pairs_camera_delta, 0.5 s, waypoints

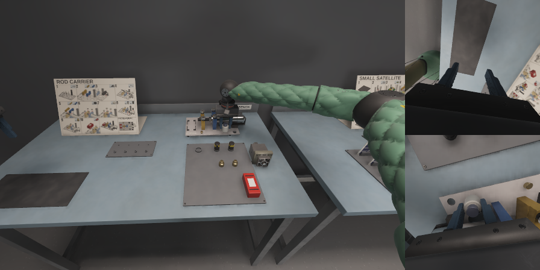R 125 -48 863, 0 79 62, -100 3 -4, 37. L -636 20 496, 0 79 62, -6 -62 78, 62. Base. Head 0 38. Camera 539, 0 -79 -62

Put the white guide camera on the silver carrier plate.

R: position x=+0 y=+6 z=+5 grip=-10 | L: position x=+0 y=+0 z=+0 | base forward=+0 left=+0 turn_left=+0.0
